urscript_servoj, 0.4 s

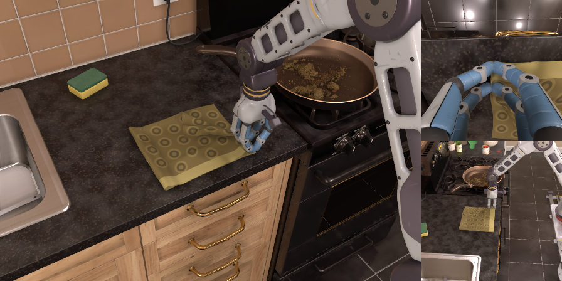R joints 1 29 109 -1 42 -91, 807 -12 30, 0 -1 -100, 0 100 -1, 0, tips 19 -2 146, 18 6 148, -18 6 147, -18 -7 148. Torso joints 403. Base. Camera 196 469 772, 62 -37 -69, -50 -87 2
servoj([0.0201, 0.5056, 1.9008, -0.0093, 0.7348, -1.5835])
rq_move(255)
set_thumb([0.019, -0.002, 0.146])
set_index([0.018, 0.006, 0.148])
set_middle([-0.018, 0.006, 0.147])
set_ring([-0.018, -0.007, 0.148])
set_torso([0.403])
set_base([0.000, 0.000, 0.0000])

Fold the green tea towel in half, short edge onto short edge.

servoj([0.0215, 0.5016, 1.8983, -0.0098, 0.7413, -1.5842])
rq_move(105)
set_thumb([0.019, -0.045, 0.147])
set_index([0.018, 0.046, 0.147])
set_middle([-0.018, 0.052, 0.145])
set_ring([-0.018, -0.053, 0.145])
